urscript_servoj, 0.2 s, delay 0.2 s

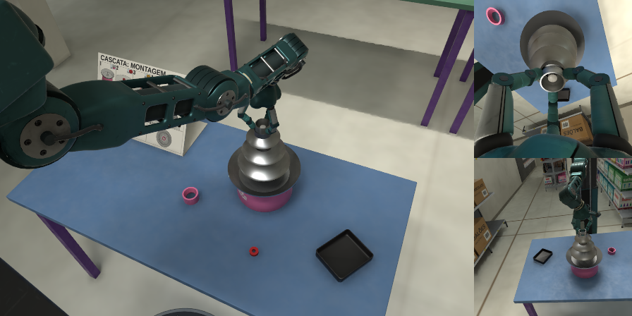R joints 18 56 32 31 -114 53, 589 -110 1034, 1 0 -100, 43 -90 1, 39, tips 0 -28 151, 23 13 151, -24 14 151. Torso joints 835. Camera -120 -413 1781, 57 32 -75, 42 -91 -7
servoj([0.3126, 0.9815, 0.5581, 0.5371, -1.9942, 0.9206])
rq_move(188)
set_thumb([0.000, -0.028, 0.151])
set_index([0.023, 0.013, 0.151])
set_middle([-0.024, 0.014, 0.151])
set_torso([0.835])

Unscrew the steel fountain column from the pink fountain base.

servoj([0.3328, 0.8659, 0.8043, 0.6585, -1.9354, 1.2764])
rq_move(174)
set_thumb([0.000, -0.034, 0.151])
set_index([0.028, 0.016, 0.151])
set_middle([-0.029, 0.016, 0.152])
